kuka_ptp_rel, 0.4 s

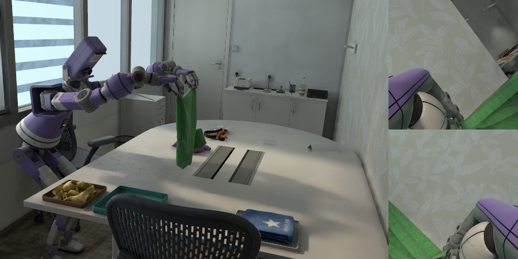R joints 128 27 -50 46 77 -50 -14, 794 -185 451, 55 25 -80, 72 34 60, 0, tips 13 41 124, 22 51 126, 3 50 125, -13 47 122. L joints 135 23 -72 51 77 -41 7, 793 89 450, 55 -24 -80, -73 33 -60, 0, tips 15 -42 125, 22 -53 126, 4 -48 125, -12 -47 121. Torso joints 330. Base. Camera 1306 -2013 782, -22 94 -26, 97 24 6

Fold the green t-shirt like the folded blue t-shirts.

R: PTP_REL {A1 -5.77, A2 10.17, A3 -2.96, A4 20.46, A5 -2.15, A6 -3.05, A7 12.09}
R: GRIP(0.4)
L: PTP_REL {A1 -1.39, A2 9.20, A3 -4.11, A4 19.04, A5 -4.97, A6 -2.87, A7 13.17}
SET_torso({t1 1.9})
